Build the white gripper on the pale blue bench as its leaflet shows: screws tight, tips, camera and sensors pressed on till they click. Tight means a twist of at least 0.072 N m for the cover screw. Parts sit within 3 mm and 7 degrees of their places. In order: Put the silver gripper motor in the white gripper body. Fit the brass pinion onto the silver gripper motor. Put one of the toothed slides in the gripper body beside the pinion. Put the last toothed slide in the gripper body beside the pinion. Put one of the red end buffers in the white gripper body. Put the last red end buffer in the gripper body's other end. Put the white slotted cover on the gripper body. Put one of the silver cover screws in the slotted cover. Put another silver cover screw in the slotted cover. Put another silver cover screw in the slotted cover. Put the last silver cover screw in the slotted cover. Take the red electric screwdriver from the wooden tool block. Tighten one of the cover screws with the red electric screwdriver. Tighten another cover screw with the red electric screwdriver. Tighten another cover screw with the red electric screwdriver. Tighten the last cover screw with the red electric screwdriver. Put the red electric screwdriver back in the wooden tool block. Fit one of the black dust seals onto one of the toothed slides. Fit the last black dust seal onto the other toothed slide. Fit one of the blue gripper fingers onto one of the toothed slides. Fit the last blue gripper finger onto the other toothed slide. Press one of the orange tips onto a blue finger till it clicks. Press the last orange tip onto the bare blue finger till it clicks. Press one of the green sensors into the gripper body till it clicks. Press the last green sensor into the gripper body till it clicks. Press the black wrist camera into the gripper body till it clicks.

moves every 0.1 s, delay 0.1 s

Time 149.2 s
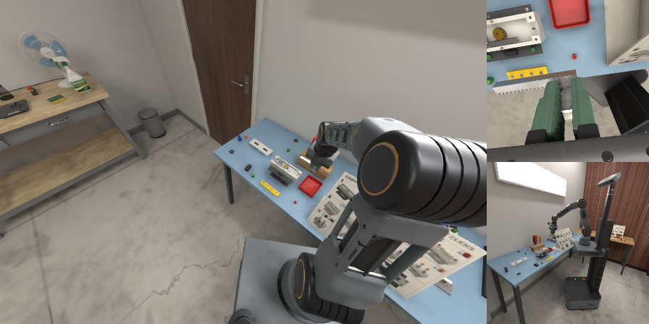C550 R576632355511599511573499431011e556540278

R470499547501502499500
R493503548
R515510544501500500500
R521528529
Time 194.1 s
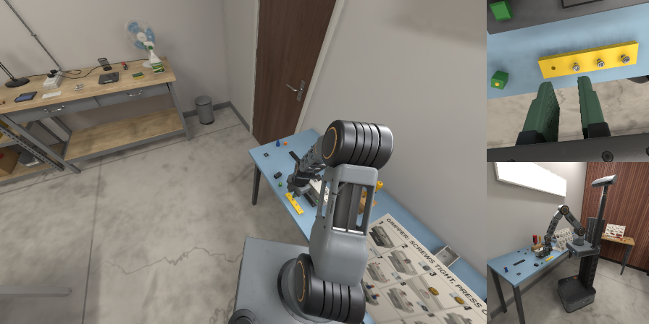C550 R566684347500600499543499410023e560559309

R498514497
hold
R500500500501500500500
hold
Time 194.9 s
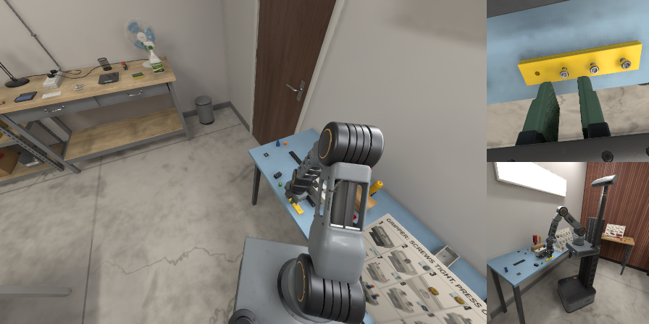C550 R566691345500600501544500410023e560563313

R512510505
R507506502
hold
hold
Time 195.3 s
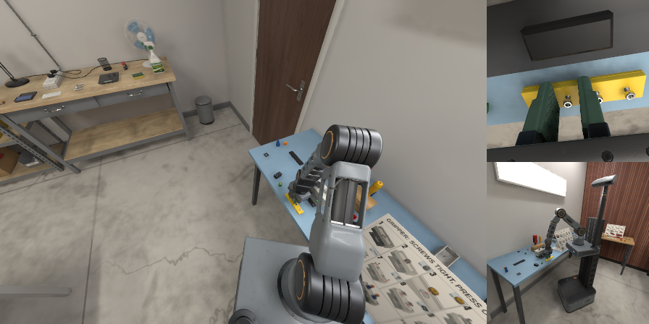C550 R571695347500600500543500410023e564567315

R499500500500500500477
hold
hold
hold
hold
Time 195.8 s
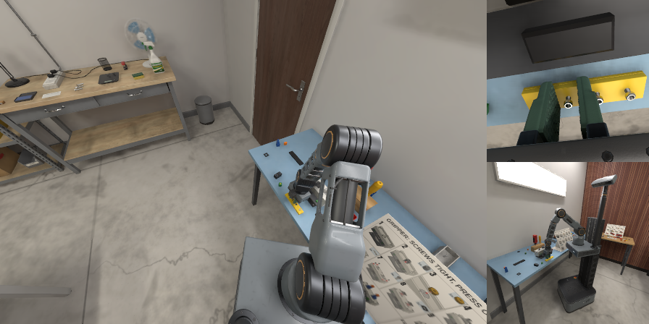C550 R571695347500600500543500410017e564567315

hold
hold
hold
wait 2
R500488500
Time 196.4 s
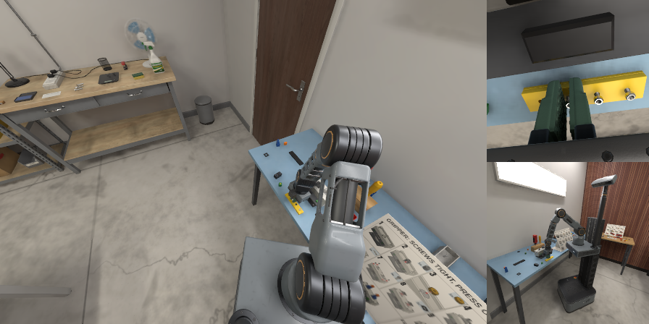C550 R571695347500600500543500410008e564567315

R501475501
R504464507
R508461514
R514464525
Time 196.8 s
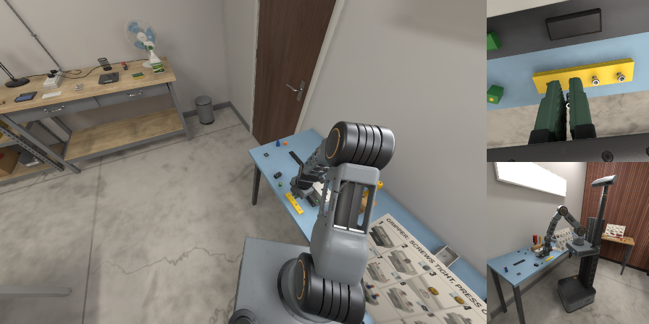C550 R572684349500600501544501410008e563561311

R519469533
R521471537
R522472538
R527477535
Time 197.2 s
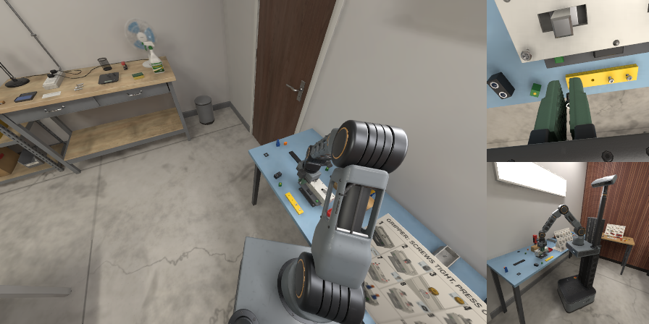C550 R579670362500600500544500410008e564558307

R534484531
R538494526
R537502520
R524513512
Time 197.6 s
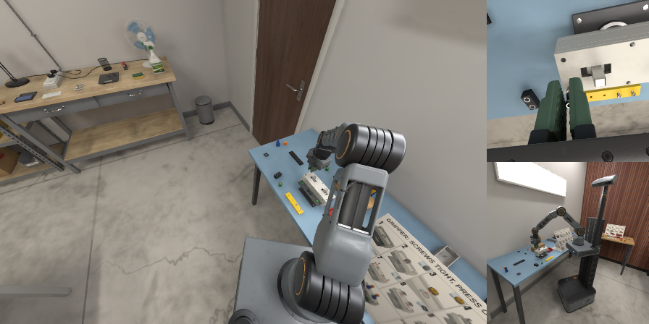C550 R593665375500600500543500410008e570563310

R509518504
R500514500
R499505500
hold
